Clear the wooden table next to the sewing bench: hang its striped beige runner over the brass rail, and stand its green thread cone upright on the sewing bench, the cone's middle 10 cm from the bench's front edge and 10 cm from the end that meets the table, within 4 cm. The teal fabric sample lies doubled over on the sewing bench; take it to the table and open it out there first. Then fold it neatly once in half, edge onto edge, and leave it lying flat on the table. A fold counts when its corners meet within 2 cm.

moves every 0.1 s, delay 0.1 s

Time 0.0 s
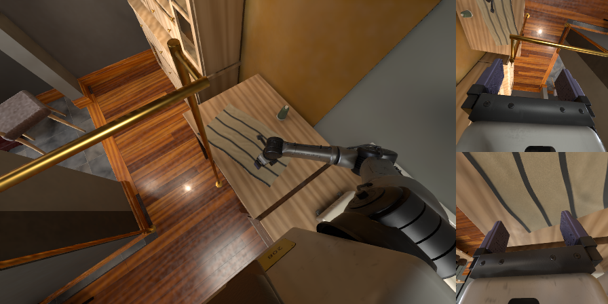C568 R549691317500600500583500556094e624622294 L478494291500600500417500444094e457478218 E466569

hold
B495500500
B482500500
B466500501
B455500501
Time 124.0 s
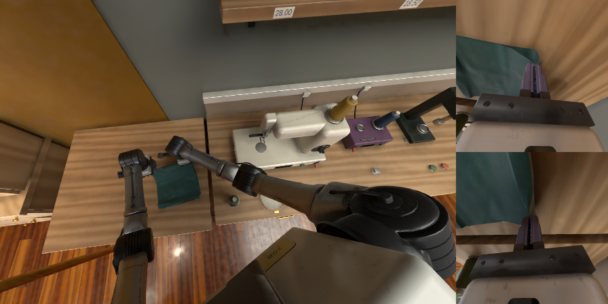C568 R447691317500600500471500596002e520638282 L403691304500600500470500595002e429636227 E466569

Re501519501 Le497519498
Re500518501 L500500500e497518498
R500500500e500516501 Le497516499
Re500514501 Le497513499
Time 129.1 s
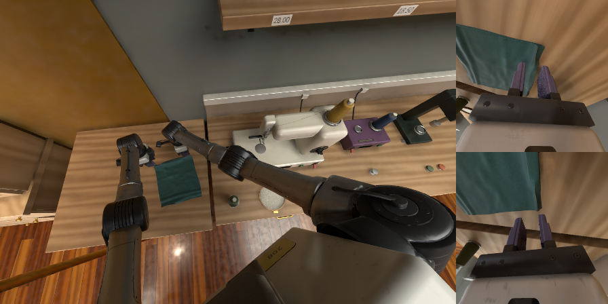C568 R443690328505599485468515593025e508623293 L400690314506599486468515594025e430616250 E466569

R500488499e497478501 L500488500e502473508
L500495500
hold
R501500500
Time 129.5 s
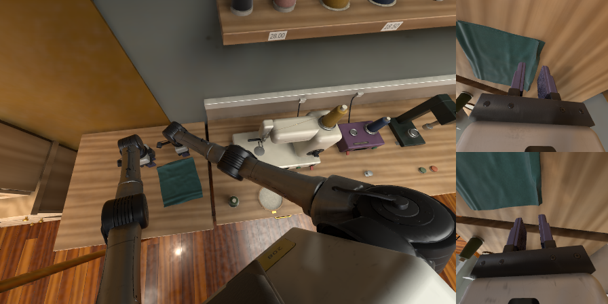C568 R443692328505599486468515593025e507622293 L400691314506599486468515594025e430614252 E466569

hold
hold
R502502498
R505505497
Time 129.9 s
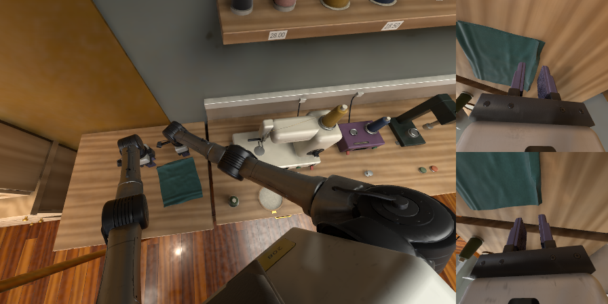C568 R444691329505599486468515593025e507622293 L400691314506599486468515594025e430614252 E466569

R510510495501500500500
R514514494
R518517492501500500500
R519518492502500500500
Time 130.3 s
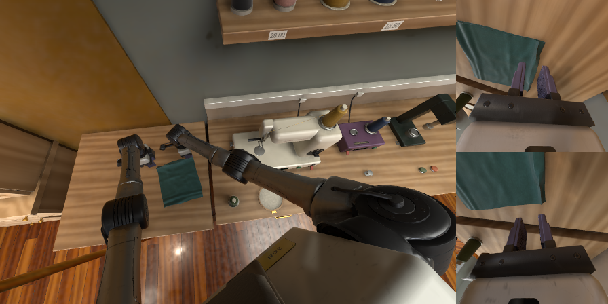C568 R448695326505599486468515593025e512628291 L400691314506599486468515594025e430614252 E466569

R519519491502500501500
R519519491
R518518491501500500500
R516515493502501500500
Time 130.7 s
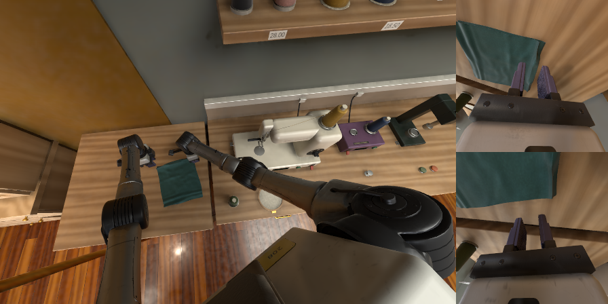C568 R455702323504599489468512594025e521637286 L400691314506599486468515594025e430614252 E466569

R511511495
R507507497
hold
hold
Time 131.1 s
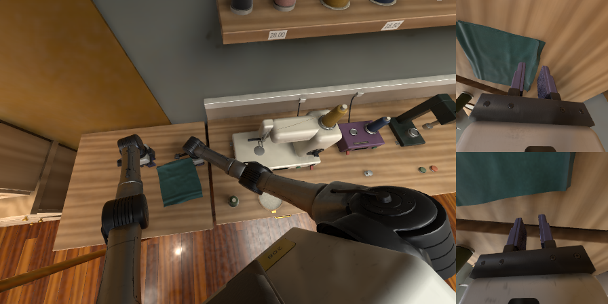C568 R461708320504599490468510594025e527642284 L400691314506599486468515594025e430614252 E466569

R500500500
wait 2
R498498501
R495495502 L500500500500500501500
R490489504501500501500 L500499501501500501500
R486485506 L500500500502500501500
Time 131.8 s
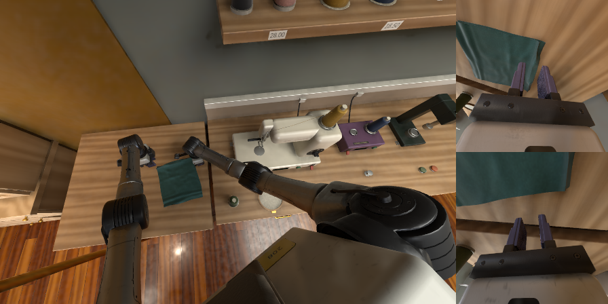C568 R460708321504599490468510594025e526641284 L400691314505599486468515594025e430614252 E466569

R482482508502500501500 L500500500503500501500
R481481509 L499499500503500501500
R480480509502500501500 L500499500503500501500
R480480509 L500499500503500501500
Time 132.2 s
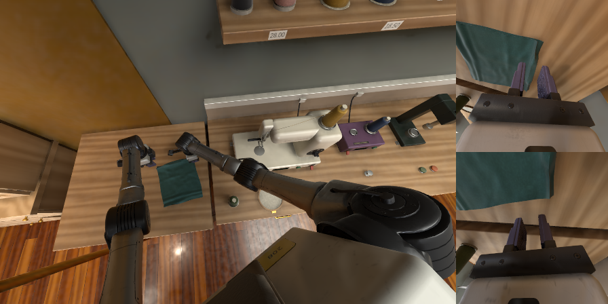C568 R453700324503600493468508594025e520637286 L400691314503599490468511594025e430620247 E466569

R482481508501500501500 L500500500502500501500
R484483507501500501500 L500500500502500501500
R489488505 L500500501502500501500
R493493503501500500500
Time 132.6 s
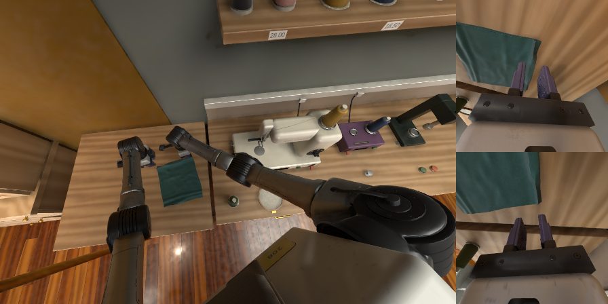C568 R445692327501600494468506595025e514631289 L400690314502600494468506595025e429623244 E466569

hold
hold
hold
hold
R500504500e500504500 L500504500e499505498
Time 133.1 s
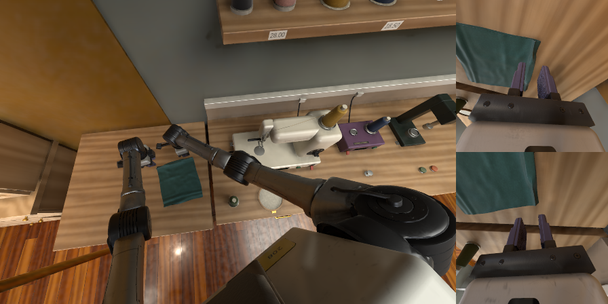C568 R443690328501600495468505595025e512629290 L400690314501600495468506595025e429623243 E466569

R500511500e500511500 L500511500e499512498
R500519500e499518500 L500519499e500519499
R500524500e499520500 L500524500e501521501
R500526500e498521500 L500527500e501520502
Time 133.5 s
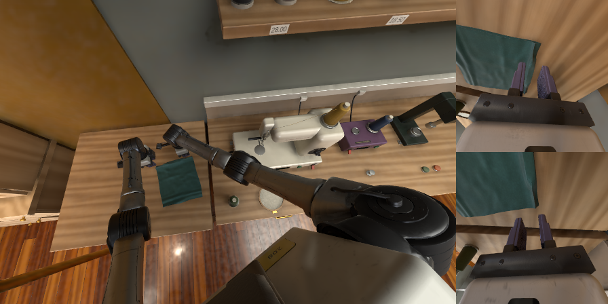C568 R443691328501600495468505595025e512629290 L400691314501600495468505595025e429624243 E466569

R500524500e499520500 L500524501e500520501
R500523500e500521500 L500522500e500521500
R500521500e500521500 L500521500e500522499
R500520500e500521500 L500520500e500522499
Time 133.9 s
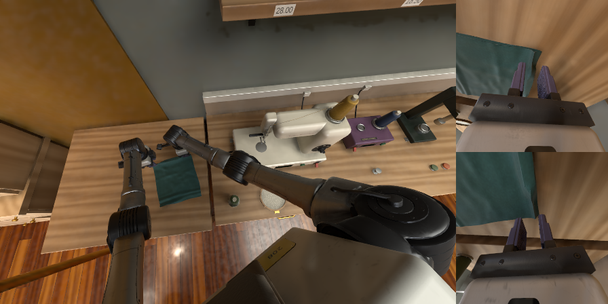C568 R443692328501600495468505595025e511629290 L400692314501600495468505595025e429624244 E466569

R500520500e500521500 L500520500e500522499
R500518500e501521500 L500518500e499522498
R500513500e502522500 L500514500e499523496
R500507500 L500507500
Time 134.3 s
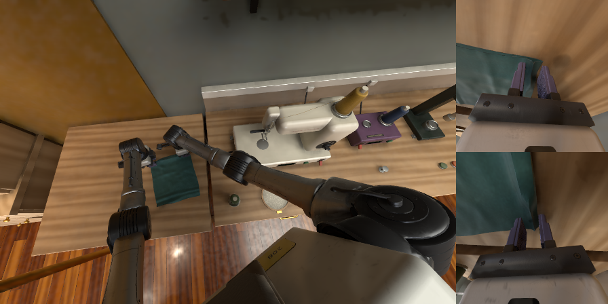C568 R443692328501600495468505595025e512629290 L400692314501600495468505595025e429624244 E466569

hold
hold
hold
hold
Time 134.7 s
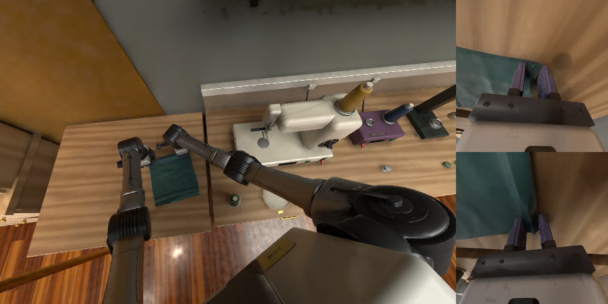C568 R443690328501600495468505595025e512629290 L400690314501600495468505595025e429624243 E466569

R500500500
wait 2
L500500500
R500500500500500500475 L500500500500500500490
L500499500500500500490
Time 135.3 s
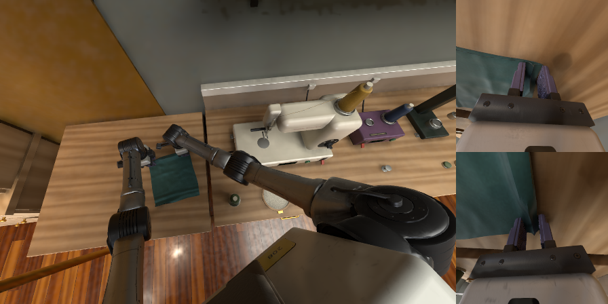C568 R443690328501600495468505595025e512629290 L400690314501600495468506595025e429624243 E466569

L500500500500500500490
hold
L500500500
L500499500500500500491
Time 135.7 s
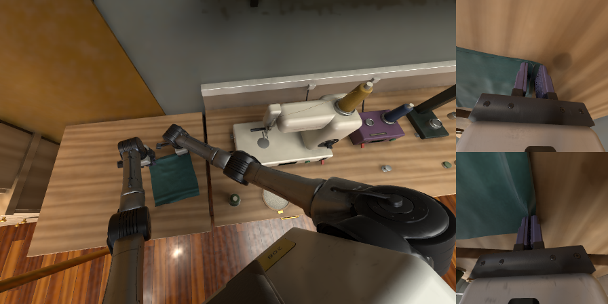C568 R443690328501600495468505595002e512629290 L400690314501600495468506595015e429624243 E466569

L500500500500500500492
L500501500500500500492
L500500500500500500495
hold
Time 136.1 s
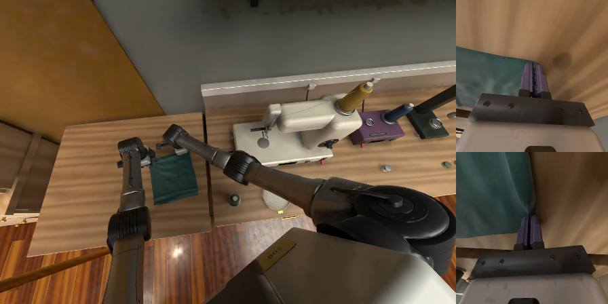C568 R443690328501600495468505595002e512629290 L400690314501600495468506595003e429624243 E466569

hold
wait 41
R500498500 L500499500501500500500
R500495500501500500500 L500496500502500501500
R500492501503500501500 L499494500503500501500
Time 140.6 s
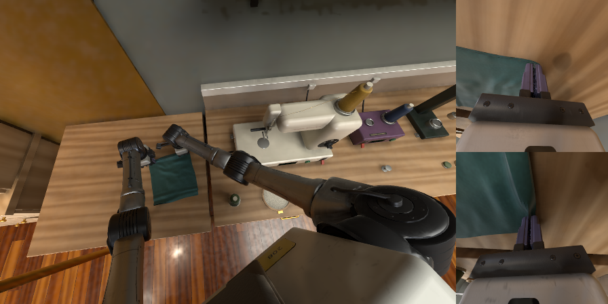C568 R443690328501600495468505595002e512629290 L400690314501600495468505595003e429624243 E466569

R500491501503500501500 L499493500503500501500
R500492503502500500500 L499493502503500500500
R498493506 L499495503
R497497508 L499498504
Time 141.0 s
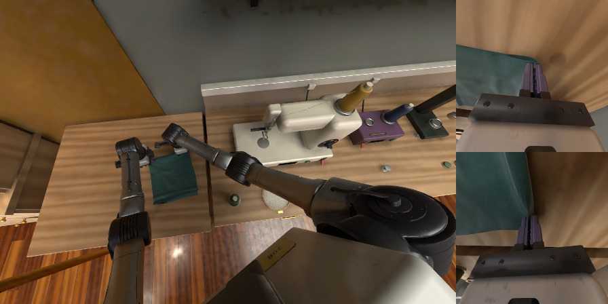C568 R443687329500600499468501595002e514630290 L400687314500600499468501595003e428627239 E466569

R498502508499500500500 L499501505499500500500
R498506507498500500500 L499504504498500500500
R498507506497500499500 L499505504497500499500
R498506505 L499504503
